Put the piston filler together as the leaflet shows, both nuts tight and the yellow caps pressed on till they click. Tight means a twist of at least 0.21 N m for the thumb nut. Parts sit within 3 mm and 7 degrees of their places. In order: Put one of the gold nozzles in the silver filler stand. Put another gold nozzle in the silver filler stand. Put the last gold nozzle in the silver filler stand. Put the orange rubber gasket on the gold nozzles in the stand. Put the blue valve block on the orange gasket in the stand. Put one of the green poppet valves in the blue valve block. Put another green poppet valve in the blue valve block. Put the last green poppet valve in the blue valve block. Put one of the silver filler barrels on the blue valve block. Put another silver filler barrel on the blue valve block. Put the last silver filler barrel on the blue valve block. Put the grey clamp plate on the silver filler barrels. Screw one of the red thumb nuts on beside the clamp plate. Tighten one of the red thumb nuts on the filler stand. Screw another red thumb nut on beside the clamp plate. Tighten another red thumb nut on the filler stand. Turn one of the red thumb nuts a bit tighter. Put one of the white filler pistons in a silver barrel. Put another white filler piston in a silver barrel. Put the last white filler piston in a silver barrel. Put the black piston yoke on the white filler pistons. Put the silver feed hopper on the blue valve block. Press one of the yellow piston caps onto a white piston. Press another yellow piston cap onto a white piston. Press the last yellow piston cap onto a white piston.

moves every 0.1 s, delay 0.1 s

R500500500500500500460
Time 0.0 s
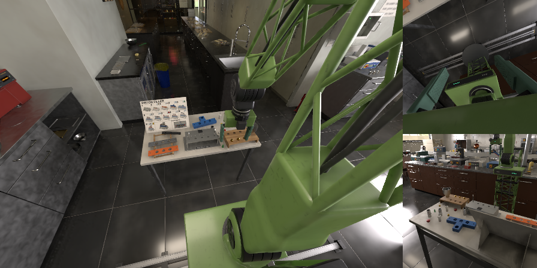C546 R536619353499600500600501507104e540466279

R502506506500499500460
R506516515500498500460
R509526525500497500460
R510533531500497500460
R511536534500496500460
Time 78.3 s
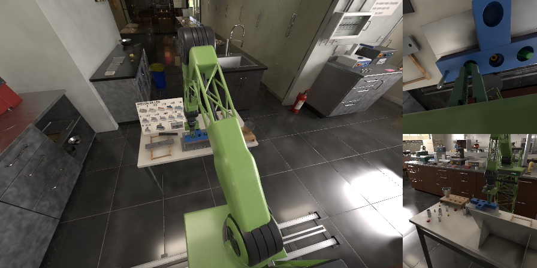C546 R480711441499600500598501521011e494539402

R500506500
R500505500
R500504500
R500503500
hold
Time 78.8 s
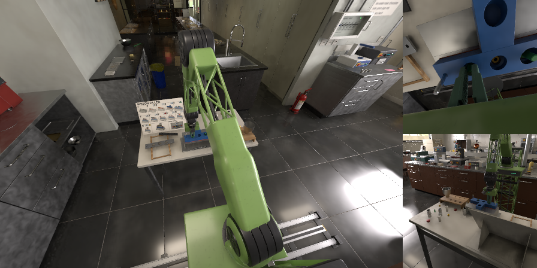C546 R480713441499600500598501521011e493541403

hold
R500500500
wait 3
R500500500500500500514
R500500500500500500508
hold
hold
R500497500
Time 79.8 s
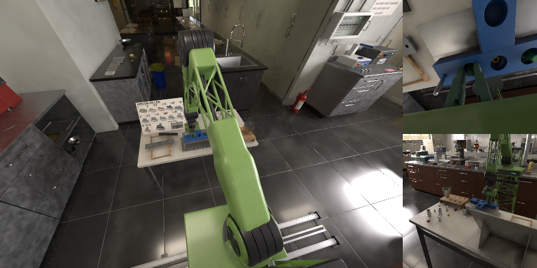C546 R480713441499600500598501521019e493541403

R498487499
R497481499
R498487499
hold
hold
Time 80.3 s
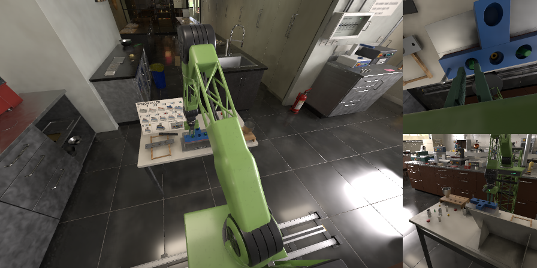C546 R479708441499600500598501521019e494537400

hold
R505487504500500500506
R512477510
R526481521
R538494532
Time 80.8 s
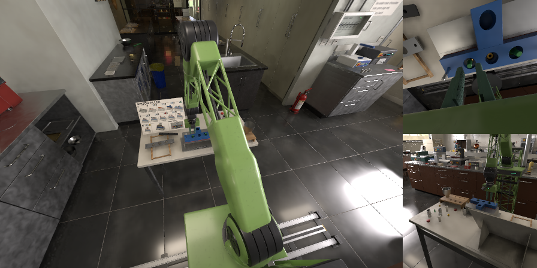C546 R482701444499600500598501521025e499533399

R543503537
R543506536
R541509535
R540511535
R540509533
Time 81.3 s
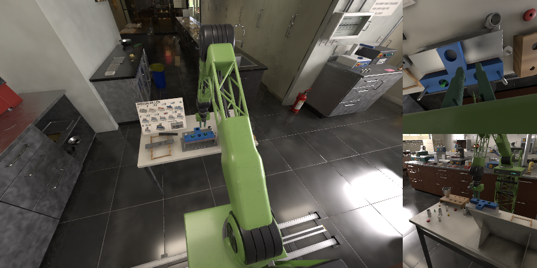C546 R505704463499600500598501521025e517540409

R542508533
R542510534
R541510536
R542509536
R544508536
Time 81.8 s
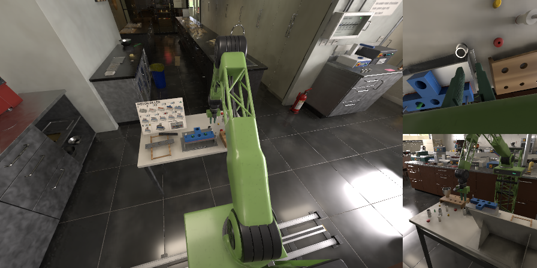C546 R528709482499600500598501522025e534551418

R545510535
R544512534
R544511533
R544508533
R543507535
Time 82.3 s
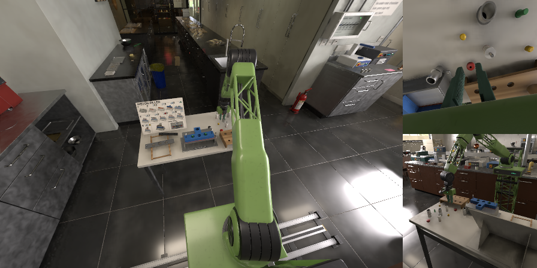C546 R552714501499600500598501521025e550565425

R542509535
R542511535
R540514534
R535522530
R528528524
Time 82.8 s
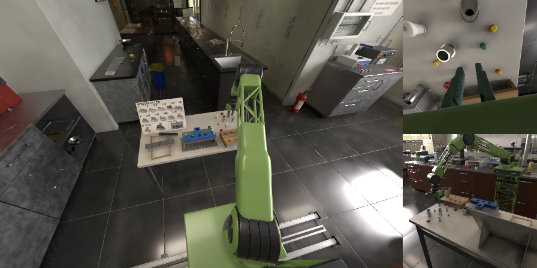C546 R574720520499600500598501521025e564586432

R517528513
R506523504
R500512500
hold
hold
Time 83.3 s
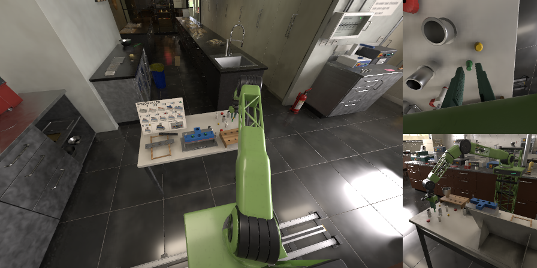C546 R580731525499600500598501521025e567596435

hold
hold
R499502496
R499505493
R499509496
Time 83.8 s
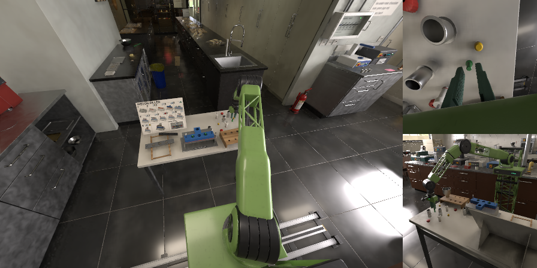C546 R580732524499600500598501521025e567596435

R499512499
R499512499
R500508499
R500505500
hold
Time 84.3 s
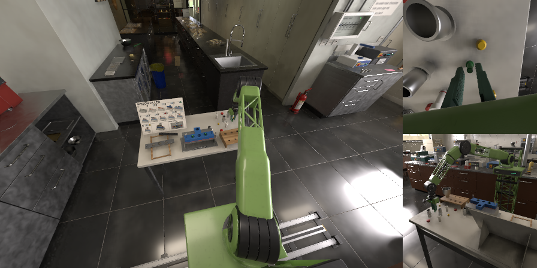C546 R580737523499600500598501521025e567599435

hold
hold
hold
R500500500500500500476
hold
hold
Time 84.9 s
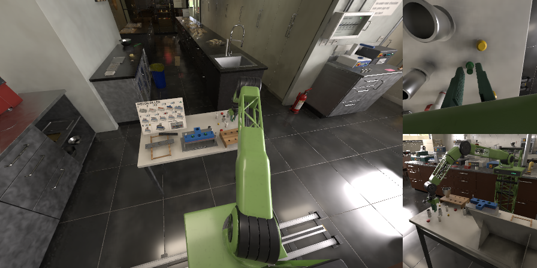C546 R580737523499600500598501521021e567599435

hold
hold
hold
R500498500
R499487501
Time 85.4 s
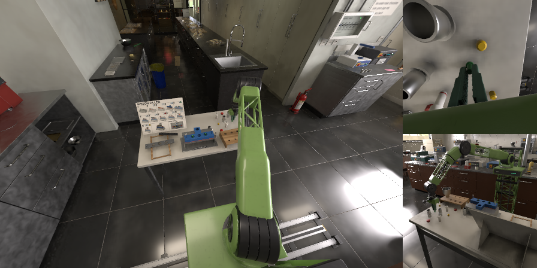C546 R580737523499600500598501521011e567599435

R497473500
R491462494
R483460486
R474467477
R467477470
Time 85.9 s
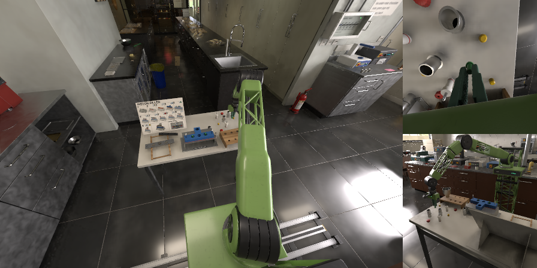C546 R574721519499600501598501521011e562580430

R463485467
R461488465
R462489464
R462489464
R461490465
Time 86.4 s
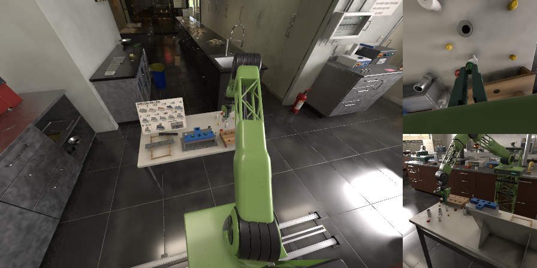C546 R554713500499600501598501521011e549561423

R460491465
R461490464
R463489464
R462488464
R460488464
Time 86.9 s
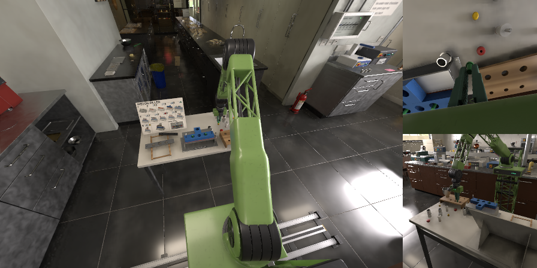C546 R531707478499600501598501521011e534546415

R459488464
R460489464
R462490465
R462491466
R461492466
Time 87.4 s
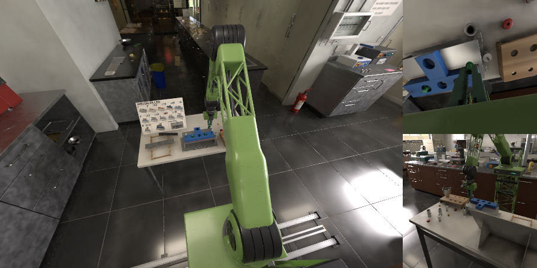C546 R512702461499600501598501521011e518535405

R461496465
R465505468
R472513474
R484519485
R494518494
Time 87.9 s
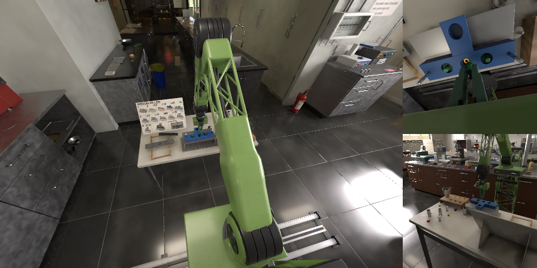C546 R494704444499600500598501521011e505534402

R499511500
hold
hold
hold
hold
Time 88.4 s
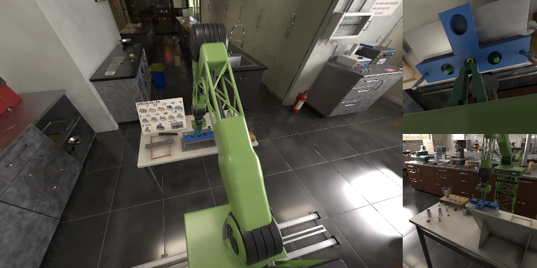C546 R493708444499600500598501521011e504536403

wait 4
R500502500
R500504499
R500505499
R500505499
R500505500
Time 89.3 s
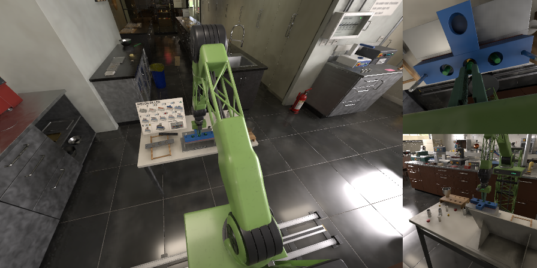C546 R493710444499600500598501521011e504538404

R500505500
R500505500
R500506500
R500506500
R500504499
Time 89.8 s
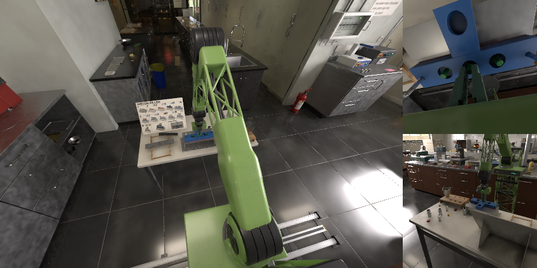C546 R493713444499600500598501521011e504540406

R500502499
hold
hold
hold
R500500499500500500514
R500500499500500500508
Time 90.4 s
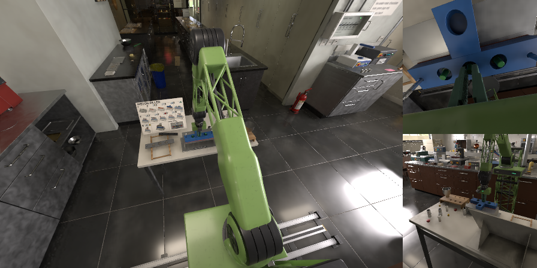C546 R493713443499600501598501521013e504540406

R500500500
hold
R501496500
R501486499
R501482499
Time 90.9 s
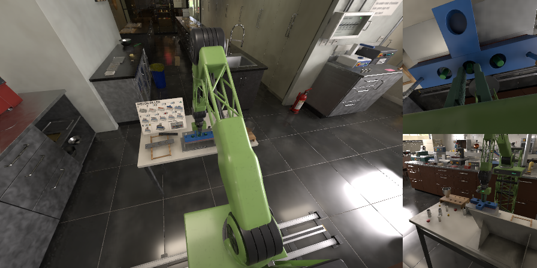C546 R494711443499600501598501521019e504538404

hold
hold
hold
R500499500
hold
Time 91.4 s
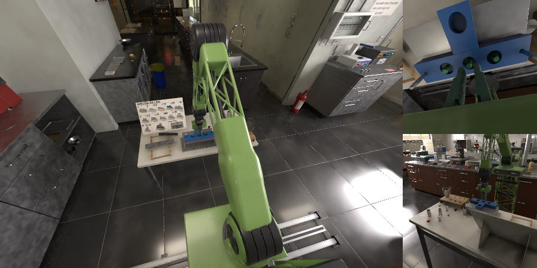C546 R494708443499600501598501521019e505536403

R501499501500500500524
R503489504500501500500
R506479511500504500500
R515483525500506500500
R524496540500508500500
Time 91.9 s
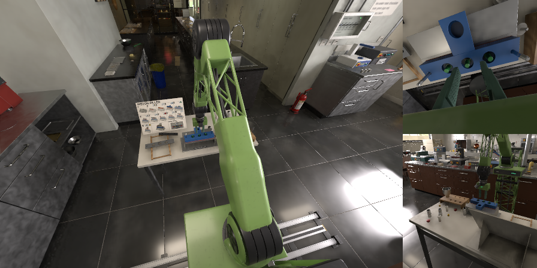C546 R497702449499600501599501517043e509533402

R529507546499508500500
R528510546500507500500
R526513545500507500500
R525517544500507500500
R522523539501507500500
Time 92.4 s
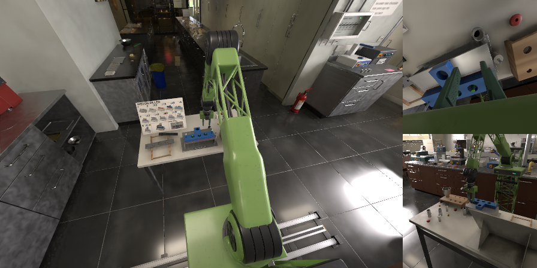C546 R511708474499600499600501502043e520546413

R519527532501506499500
R511527519501504499500
R504523507
R501513500
hold
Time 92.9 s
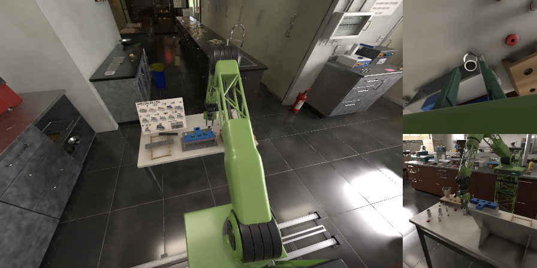C546 R517720483500600500600500496043e524558421

hold
hold
hold
R500504498
R501509497
R501515498
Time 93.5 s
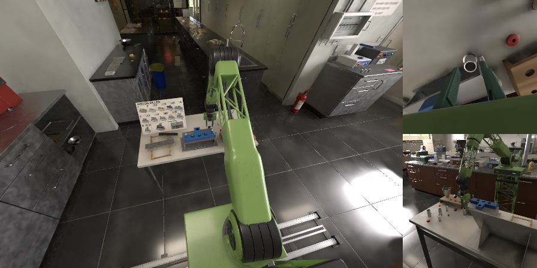C546 R517722482500600501600500496043e524559422

R500518500
R498518500
R498515500
R500509499
hold
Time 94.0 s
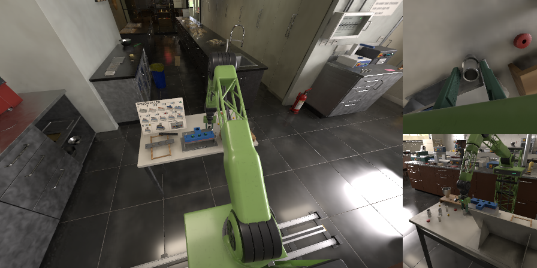C546 R517730481500600500600500496043e523566424

R500499500
hold
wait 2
R500500500500500500474
hold
hold
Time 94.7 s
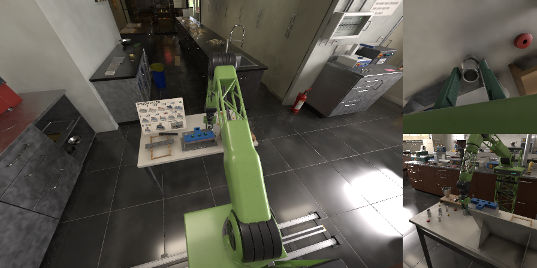C546 R517730482500600501600500496034e523566425

hold
hold
hold
R500492500
R500479501
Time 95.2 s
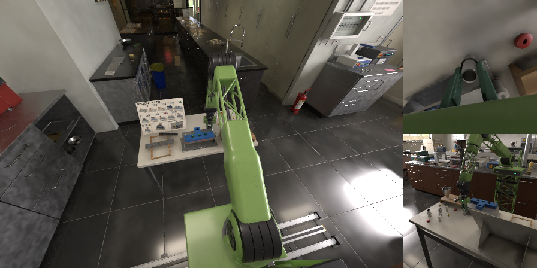C546 R517730481500600500600500496029e523565424

R500465501
R499456500
R496451497
R491450491
R483457482
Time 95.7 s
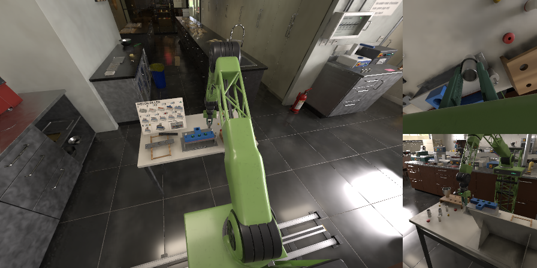C546 R515708481500600501600500496029e523547414

R475467473
R470478466
R468486463
R467490462
R467491462
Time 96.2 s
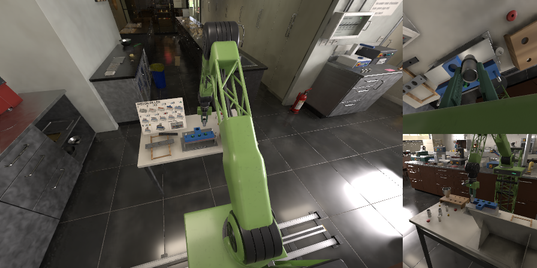C546 R501694464500600501600500496029e512532402

R467491462
R467493462
R468500465
R472510469
R481518479
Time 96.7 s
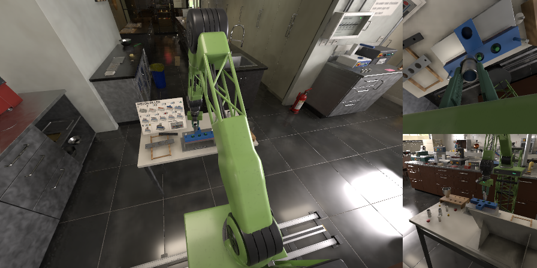C546 R483692444500600501600500496029e499526393

R491520490
R498516498
hold
hold
hold
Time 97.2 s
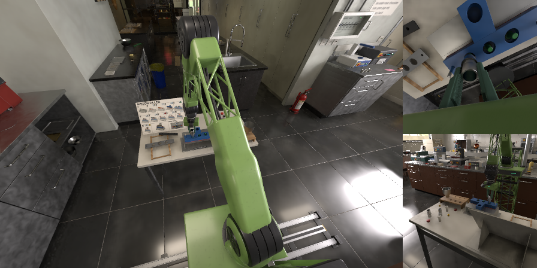C546 R480700440500600501600500496029e495530396

hold
hold
hold
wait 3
R501501501
R501502502
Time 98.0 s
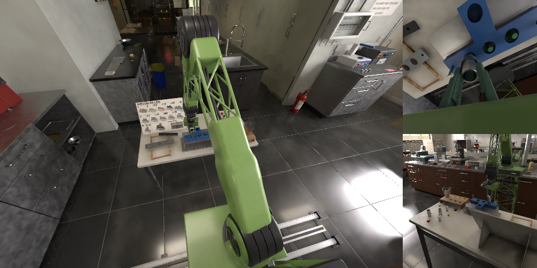C546 R480700440500600501600500496029e496531396

R501503502
R501504501
R501505501
R500505501
R500499500
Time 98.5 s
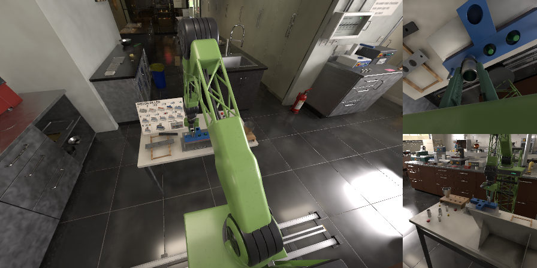C546 R480702441499600500600501496029e495533398

hold
hold
hold
hold
hold
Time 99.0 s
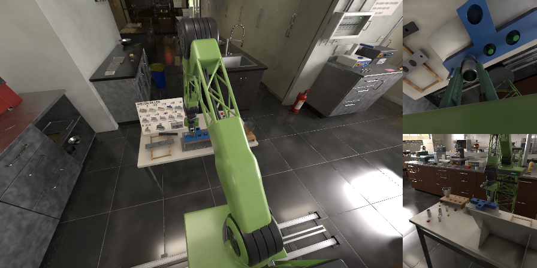C546 R480701441500600501600500496029e495532397

hold
R500498499
R500497499
R500499499
R500503500
R499505500
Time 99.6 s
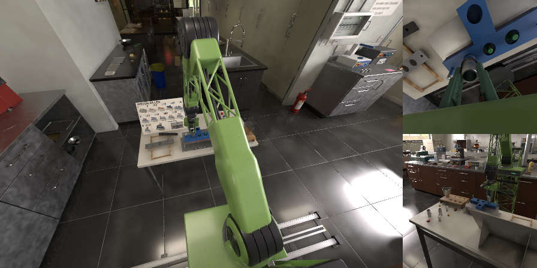C546 R480701441500600501600500496029e495532397

R499505500
R500505500
R500504500
R500502500
hold
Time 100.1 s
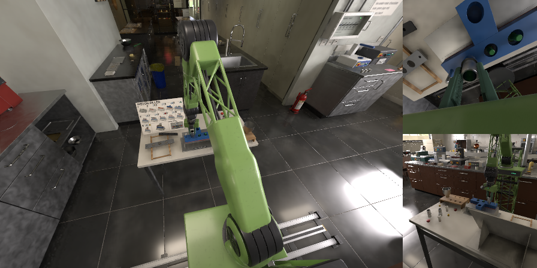C546 R480704441500600500600500496029e495534398

hold
R500500500500500501514
hold
R500500500500501500500
hold
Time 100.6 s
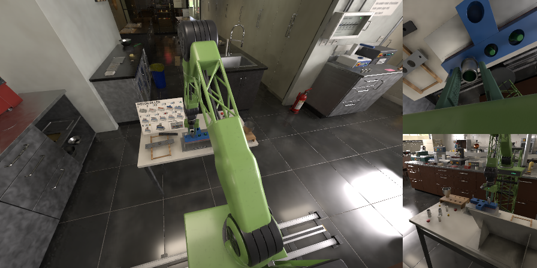C546 R480704441499600501600501496043e495534398

R500496500
R500484500
R501470501500499500500
R504460505500497500500
R511462514500495500500
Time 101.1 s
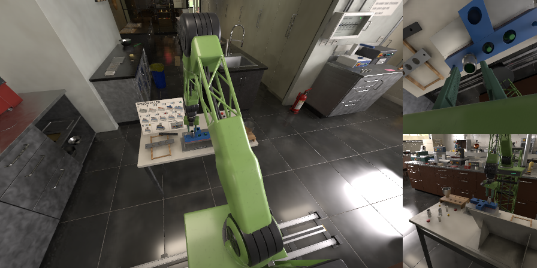C546 R481693442499600501600501497043e498526392

R522477525500493500500
R531494534499492500500
R535506538499493500500
R536510538500494500500
R535512537501494500500
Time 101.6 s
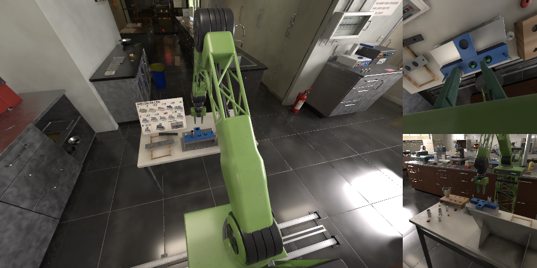C546 R496689459499600500599501510043e511528398

R534514538501494500500
R534514538500494500500
R535513537500494499500
R536513538501494499500
R537512539501494500500
